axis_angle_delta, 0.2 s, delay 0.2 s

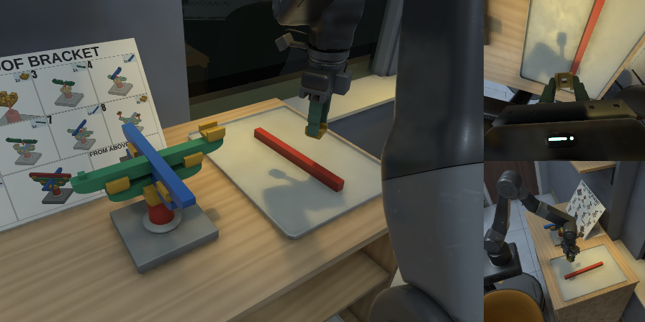R 477 -244 151, 0 -1 -100, 44 -90 0, 33. Base. Camera 49 217 488, 68 -46 -57, -55 -84 2

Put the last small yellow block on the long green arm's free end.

position: 0.8 8.7 5.2; rotation: 0.03 0.01 1.00 15.1; gripper: 2.3
base: 0.0 0.0 0.0
